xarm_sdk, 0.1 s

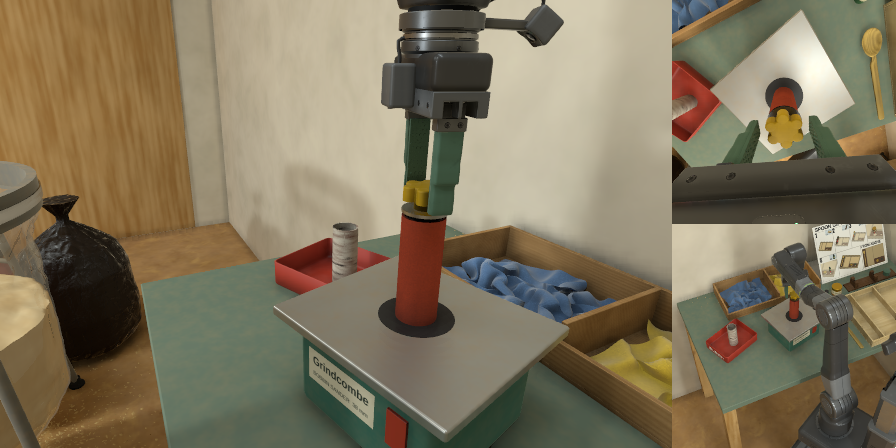R 459 -246 262, 0 0 -100, -72 -70 0, 60. Camera 84 -404 377, 77 54 -35, 58 -82 1
arm.set_servo_cartesian([459.4, -245.9, 261.9, 179.9, 0.1, -45.8])
arm.set_gripper_position(460)

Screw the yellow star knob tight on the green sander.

arm.set_servo_cartesian([459.4, -245.2, 262.1, 179.9, 0.1, -44.1])
